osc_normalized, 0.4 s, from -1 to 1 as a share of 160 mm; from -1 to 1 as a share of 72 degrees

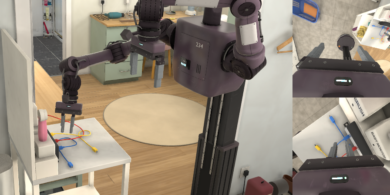R 528 -320 109, 24 25 -94, 80 -59 5, 26. L 519 178 528, 0 0 -100, 0 -100 0, 110. Base. Camera 1255 1079 968, -58 -71 -40, -79 61 7

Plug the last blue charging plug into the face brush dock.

[0.174, 0.452, -0.223, -0.003, -0.013, 0.327, 0.53, 0.004, 0.001, -0.002, 0.000, 0.000, 0.000, -1.00, 0.000, 0.000, 0.000]
